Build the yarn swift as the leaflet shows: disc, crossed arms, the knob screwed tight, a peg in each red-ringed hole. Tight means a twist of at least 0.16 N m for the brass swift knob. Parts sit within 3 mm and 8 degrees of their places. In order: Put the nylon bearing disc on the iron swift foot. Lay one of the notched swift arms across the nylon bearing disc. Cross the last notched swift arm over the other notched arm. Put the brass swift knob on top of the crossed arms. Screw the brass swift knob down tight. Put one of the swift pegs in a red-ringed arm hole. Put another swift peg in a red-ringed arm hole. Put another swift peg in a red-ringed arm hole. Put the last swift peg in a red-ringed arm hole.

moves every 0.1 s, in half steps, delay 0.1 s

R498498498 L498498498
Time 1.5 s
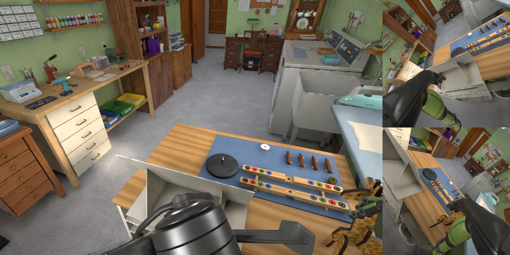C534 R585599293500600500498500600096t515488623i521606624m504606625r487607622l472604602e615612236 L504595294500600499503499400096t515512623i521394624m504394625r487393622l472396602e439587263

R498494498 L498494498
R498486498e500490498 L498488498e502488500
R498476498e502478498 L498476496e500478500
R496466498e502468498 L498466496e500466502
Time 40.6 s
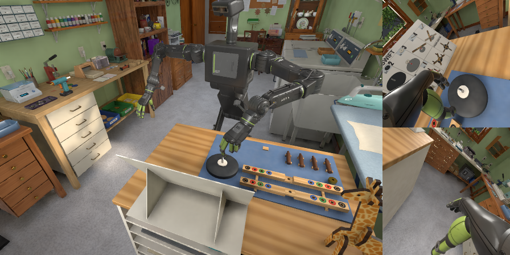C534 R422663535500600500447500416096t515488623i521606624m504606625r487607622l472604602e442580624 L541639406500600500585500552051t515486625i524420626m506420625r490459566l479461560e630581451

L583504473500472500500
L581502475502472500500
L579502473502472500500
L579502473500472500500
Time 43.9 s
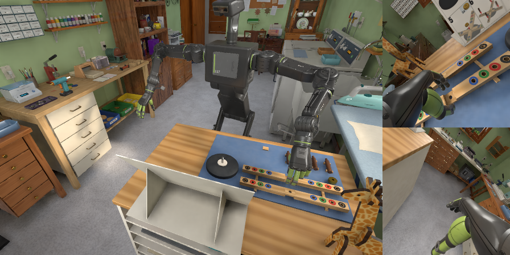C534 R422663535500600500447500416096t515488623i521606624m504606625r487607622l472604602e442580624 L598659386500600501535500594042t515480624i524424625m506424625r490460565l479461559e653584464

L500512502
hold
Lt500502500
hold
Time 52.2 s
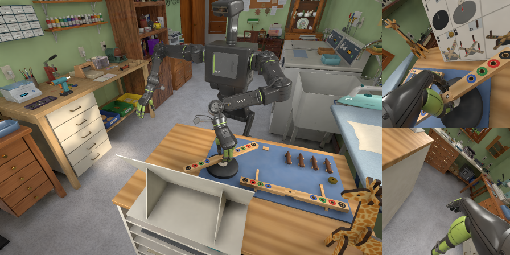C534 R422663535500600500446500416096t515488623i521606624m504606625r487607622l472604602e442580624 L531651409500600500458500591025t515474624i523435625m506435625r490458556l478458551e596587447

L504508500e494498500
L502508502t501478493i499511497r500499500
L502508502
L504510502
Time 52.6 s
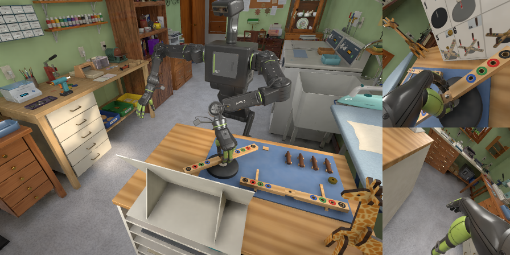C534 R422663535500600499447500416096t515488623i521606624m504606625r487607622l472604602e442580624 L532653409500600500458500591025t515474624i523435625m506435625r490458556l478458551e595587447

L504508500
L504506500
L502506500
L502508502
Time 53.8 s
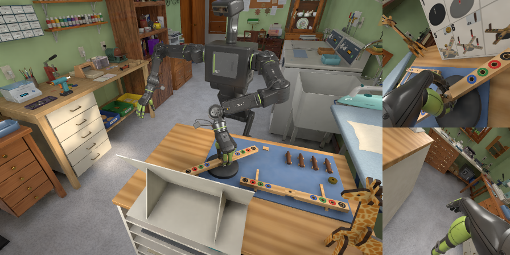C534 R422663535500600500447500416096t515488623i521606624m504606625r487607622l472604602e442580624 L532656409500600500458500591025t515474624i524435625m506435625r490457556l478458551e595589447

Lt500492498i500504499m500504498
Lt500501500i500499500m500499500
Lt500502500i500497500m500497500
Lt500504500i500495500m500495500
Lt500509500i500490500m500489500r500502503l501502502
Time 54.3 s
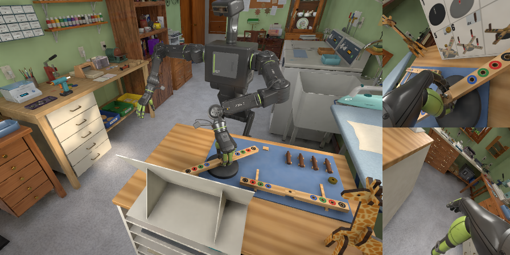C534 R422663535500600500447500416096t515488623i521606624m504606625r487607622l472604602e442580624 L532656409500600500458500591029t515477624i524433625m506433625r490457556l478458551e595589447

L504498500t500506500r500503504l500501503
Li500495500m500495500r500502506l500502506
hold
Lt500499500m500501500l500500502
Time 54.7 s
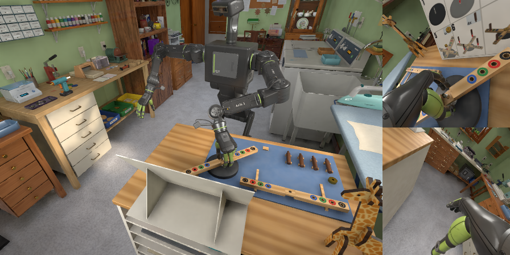C534 R422663535500600500446500416096t515488623i521606624m504606625r487607622l472604602e442580624 L532656409500600500458500591045t515483624i524424625m506423625r490460560l478460555e595589447

Lr500500502l501500502
Lr500500502
Lr500500502
Lr500500502l500500501
L502488502
L502476502
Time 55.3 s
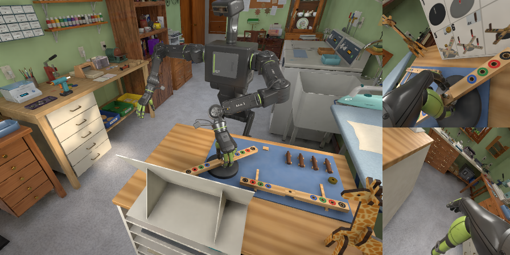C534 R422663535500600500446500416096t515488623i521606624m504606625r487607622l472604602e442580624 L532656409500600500458500591044t515482624i524424625m506424625r490460565l479461559e595589447

L502458500
L504444500
L510438498
L518438491500504502500
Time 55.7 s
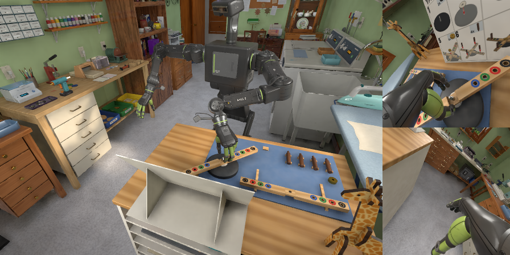C534 R422663535500600500447500416096t515488623i521606624m504606625r487607622l472604602e442580624 L532646409500600500458500591044t515482624i524424625m506424625r490460566l479461559e596586447

L537454477500512502500
L557476464500520500500e560480498
L569494456500526500500e572484502
L572498454500528500500
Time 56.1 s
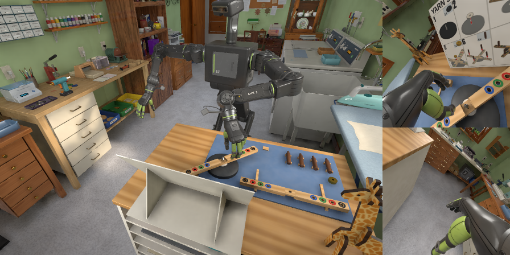C534 R422663535500600499446500416096t515488623i521606624m504606625r487607622l472604602e442580624 L539639404500600500466500594044t515482624i524424625m506424625r490460566l479461559e605581446

L572500454500528500500
L572498452500528500500
L574500453500528500500
L574500451500528502500
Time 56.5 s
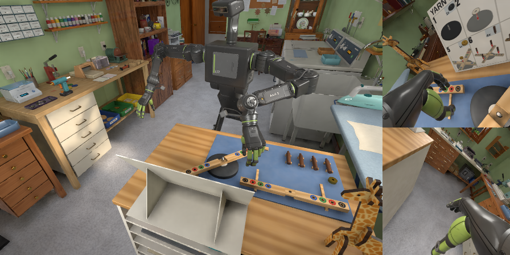C534 R422663535500600499446500416096t515488623i521606624m504606625r487607622l472604602e442580624 L556639393500600500489500599044t515482624i524424625m506424625r490460566l479461559e621580448

L574500451500528502500
L574500451500528500500e551496520
L574500453500528500500e541494517
L572498454498528500500
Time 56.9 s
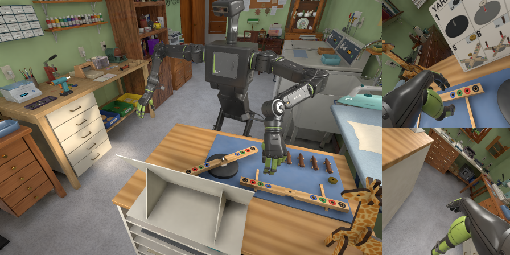C534 R422663535500600500447500416096t515488623i521606624m504606625r487607622l472604602e442580624 L571639382500600501510499599044t515482624i524424625m506424625r490460566l479461559e634581452

L570502454498526500500
L568504454500526500500
L559518460500522500500
L545538470498516500500
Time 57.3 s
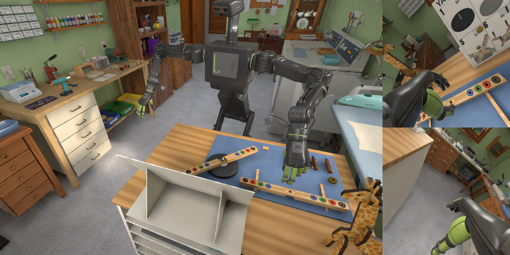C534 R422663535500600500447500416096t515488623i521606624m504606625r487607622l472604602e442580624 L586640372500600501529499596044t515482624i524424625m506424625r490460566l479461559e639581455

L529550483498508500500
L518552493
L508542498
L506530500
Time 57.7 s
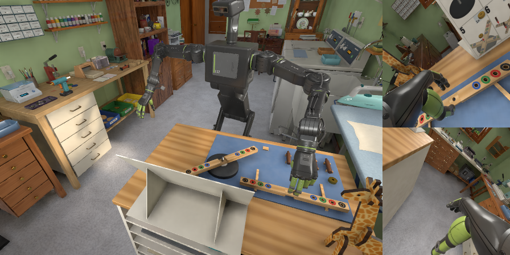C534 R422663535500600500446500416096t515488623i521606624m504606625r487607622l472604602e442580624 L591651368500600501534499594044t515482624i524424625m506424625r490460566l479461559e638586455

L502516502
hold
hold
hold
hold
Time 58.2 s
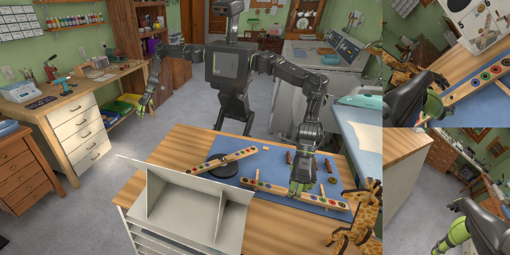C534 R422663535500600500446500416096t515488623i521606624m504606625r487607622l472604602e442580624 L592655368500600500534500594044t515482624i524424625m506424625r490460566l479461559e638587455

hold
hold
L498496502
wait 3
L502504500500502500500
L502510500
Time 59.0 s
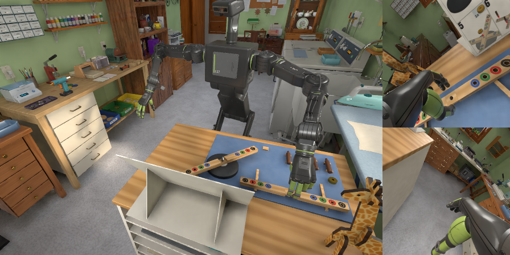C534 R422663535500600500446500416096t515488623i521606624m504606625r487607622l472604602e442580624 L591654368500600500534500594044t515482624i524424625m506424625r490460566l479461559e638587455

L500516500
L500518502500502500500
L500514502e492500496
L502508500
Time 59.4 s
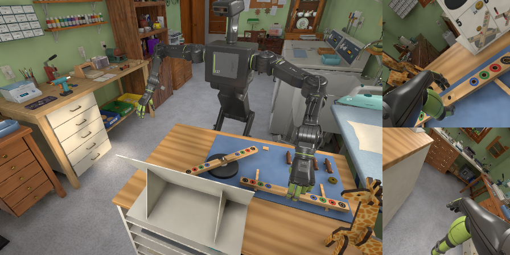C534 R422663535500600500446500416096t515488623i521606624m504606625r487607622l472604602e442580624 L591658368500600501535499594044t515482624i524424625m506424625r490460566l479461559e636589454

hold
hold
L500498502
hold
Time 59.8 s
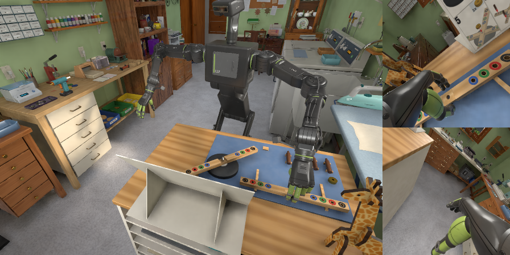C534 R422663535500600500447500416096t515488623i521606624m504606625r487607622l472604602e442580624 L591659368500600500535499594044t515482624i524424625m506424625r490460566l479461559e636589454

Lt500495500i500505500m500505500
hold
Li500505500m500505500
Lt500497500i500505500m500505500
Lt500501500i500505500m500505500
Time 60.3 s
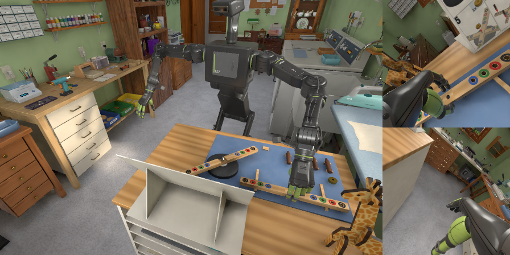C534 R422663535500600500447500416096t515488623i521606624m504606625r487607622l472604602e442580624 L591659368500600501535499594034t515478624i524429625m506429625r490460566l479461559e636589454

Li500505500m500505500
Li500505500m500505500
Li500505500m500505500
Li500505500m500501500
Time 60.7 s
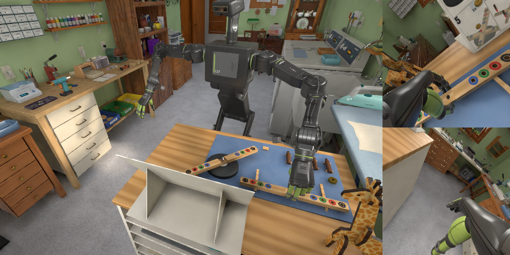C534 R422663535500600500446500416096t515488623i521606624m504606625r487607622l472604602e442580624 L591659368500600500535499594029t515479624i524435626m506435625r490460566l479461559e636589454

Lt501494499i499502499m500502499
Lt502484497i499505498m500505497r500500498l500500498
Lt502477495i498509497m500509496r500500497l501500497
Lt502477494i498510496m499510496r500500497
Lt502477494i498512496m499511496r500500497l501499498
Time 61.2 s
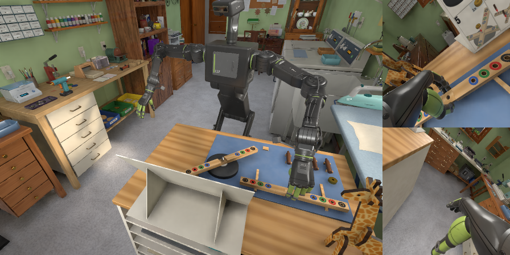C534 R422663535500600500447500416096t515488623i521606624m504606625r487607622l472604602e442580624 L591659368500600501535499594026t515477624i524437625m506437625r490460565l478461558e636589454

Lr500500497l500500498
Lr500500497l500500498
Lr500500497l500500498
L500496502
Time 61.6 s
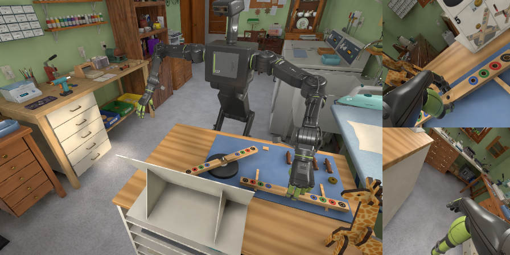C534 R422663535500600500446500416096t515488623i521606624m504606625r487607622l472604602e442580624 L591659368500600501535499594025t515477624i523437625m506437625r490460560l479460554e636589454

L500486502r500499497l500499498
L502474502
L502460502
L502450502r499499499l500499499
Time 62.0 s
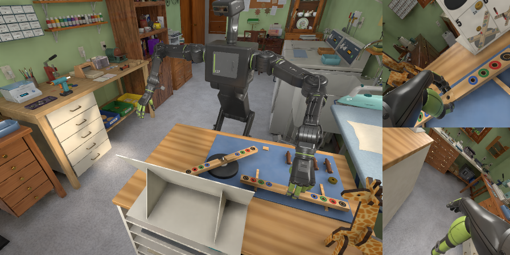C534 R422663535500600500447500416096t515488623i521606624m504606625r487607622l472604602e442580624 L592656368500600501535499594025t515477624i523437625m506437625r490459557l479459552e636588454

L502440502
L498436504500502500500
L488444510500506500500t501477494i499511497r500498499
L475458519500510502500
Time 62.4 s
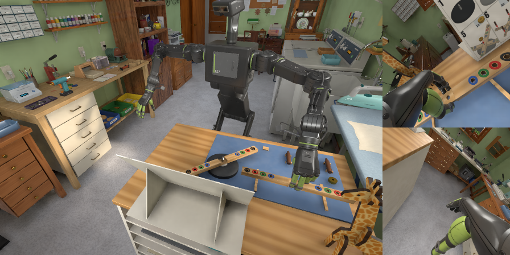C534 R422663535500600500446500416096t515488623i521606624m504606625r487607622l472604602e442580624 L591644368500600500536500593025t515477624i523437625m506437625r490458556l478458551e639584455

L459476529500516502500
L447488538500520500500
L443494540500522500500
L441494542500522500500e496494498
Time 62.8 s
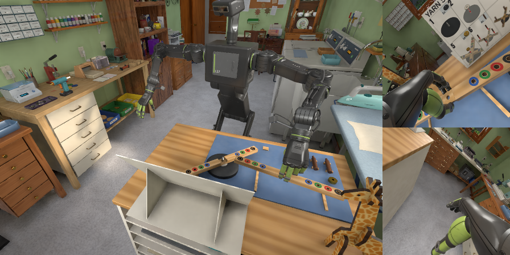C534 R422663535500600500446500416096t515488623i521606624m504606625r487607622l472604602e442580624 L582640374500600500547500588025t514477624i524438625m506437625r490457556l478458551e640582455

L443494542502520500500e492494496
L441494540502522500500e488498494
L443498540500522500500e486502492
L443496540500522500500e488498494
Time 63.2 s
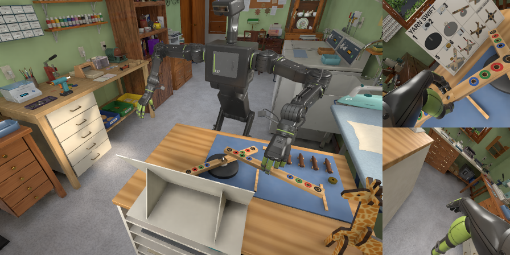C534 R422663535500600500447500416096t515488623i521606624m504606625r487607622l472604602e442580624 L569640383500600501561499579025t514477624i524438625m506437625r490457556l478458551e639582455

L445494542500522502500t503477493
L443494542500522502500
L441496542500522500500
L441498540500522500500
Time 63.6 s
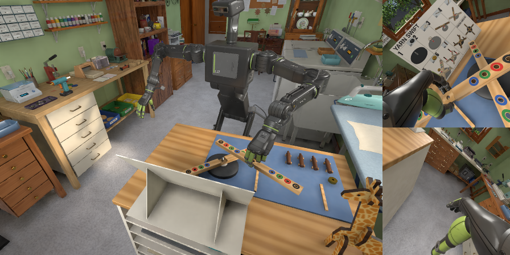C534 R422663535500600500446500416096t515488623i521606624m504606625r487607622l472604602e442580624 L557639391500600500573500568025t514477624i524437625m506437625r490457556l478458551e636582453

L441496540500522500500
L443496538500520500500
L443496540500522500500e470496489
L443496542500522500500
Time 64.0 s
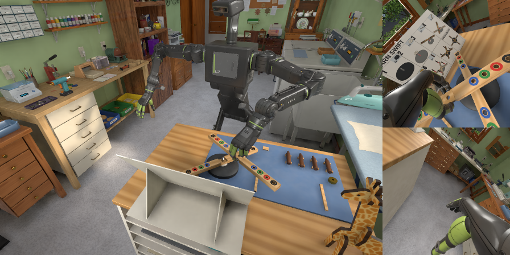C534 R422663535500600500446500416096t515488623i521606624m504606625r487607622l472604602e442580624 L544639399500600500583499556025t514477624i524437625m506437625r490457556l478458551e630583451

L447498540500520502500
L453506536502518502500
L467514525500512500500
L482522513500508500500
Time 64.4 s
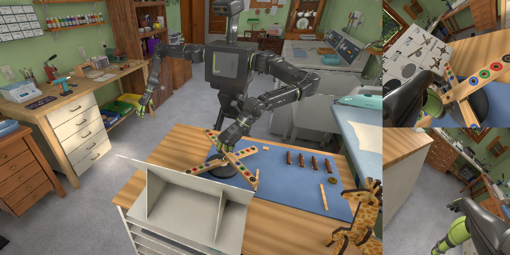C534 R422663535500600500447500416096t515488623i521606624m504606625r487607622l472604602e442580624 L534640407500600501590500544025t514477624i524437625m506437625r490457556l478458551e624583449

L496524506
L502518502
L504510502
hold
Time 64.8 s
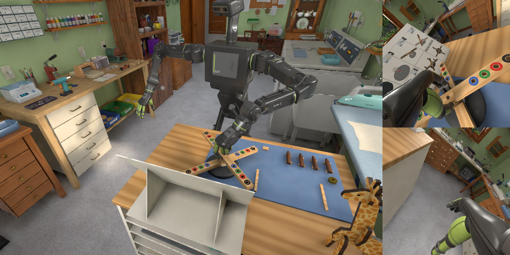C534 R422663535500600500447500416096t515488623i521606624m504606625r487607622l472604602e442580624 L531645408500600501591499541025t514477624i524437625m506437625r490457556l478458551e622585449

hold
hold
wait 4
L502500502
L502502502498498500500t504477494
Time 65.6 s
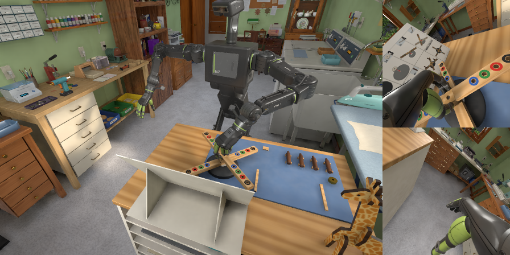C534 R422663535500600500446500416096t515488623i521606624m504606625r487607622l472604602e442580624 L532646408500600501591500541025t514477624i524437625m506437625r490457556l478458551e622586449

L500504504
L500504506498496500500
L500504506
L500502504
